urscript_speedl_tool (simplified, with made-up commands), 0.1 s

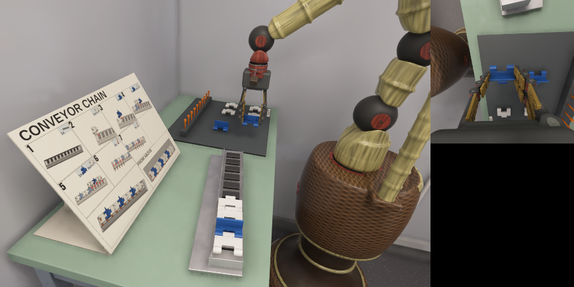R 161 388 865, 2 100 1, -98 2 22, 57. Camera 485, 3 51 86, 100 -6 0

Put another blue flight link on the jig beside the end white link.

speedl(in_tool([0.277, 0.009, -0.020, 0.11, 0.02, -0.05]), a=5)
rq_move(170)
